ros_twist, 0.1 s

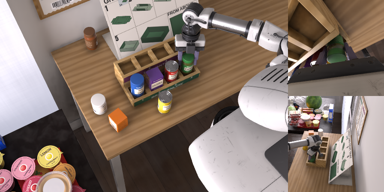R 620 -162 902, -22 15 -97, -56 -83 0, 50. Base. Camera 71 437 2067, 39 -27 -88, -57 -82 0

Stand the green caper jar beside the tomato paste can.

twist: {linear: {x: 0.000, y: 0.000, z: -0.024}, angular: {x: 0.00, y: 0.00, z: 0.00}}
gripper: {position: 0.044}
cmd_vel: {linear: {x: 0.000, y: 0.000}, angular: {z: 0.00}}
